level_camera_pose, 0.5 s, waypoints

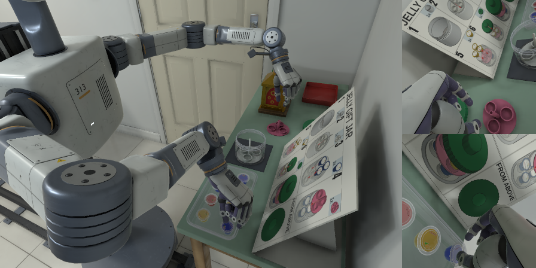R 38 551 345, -17 91 -37, 90 0 -43, 10, tips 16 30 124, 15 65 125, 7 43 74, -10 40 66, -21 39 60. L 264 479 783, 0 100 -1, -37 1 93, 13, tips 15 -27 124, 15 -66 125, 7 -44 74, -10 -40 66, -21 -39 60. Base. Camera 602, -5 61 79, 100 8 0
R509638336483591463590500457010t500500500i500500500m500500500r500500500l500500500 L566620446500600499463501593013t500500500i500500500m500500500r500500500l500500500 B500500500

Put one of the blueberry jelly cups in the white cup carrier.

R509636337484592464591500459017t499493500i500506500m500499500 Lr500499499l501500500
